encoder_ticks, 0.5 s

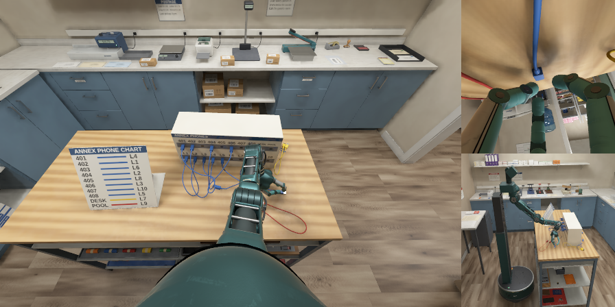R joints 11 41 42 -18 -109 52, 515 -225 38, -8 -74 -67, 63 -56 54, 23, tips 0 -8 153, 27 16 153, -17 10 153. Torso joints 795. Base. Head 0 50. Camera 107 0 785, 64 0 -77, 0 -100 0
2168,2516,2531,1844,811,2635,23,0,-8,153,27,16,153,-17,10,153,795,0,0,2048,2048,2617

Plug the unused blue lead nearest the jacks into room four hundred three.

2173,2502,2529,1843,827,2635,23,0,-8,153,27,16,153,-17,10,153,795,0,0,2048,2049,2617
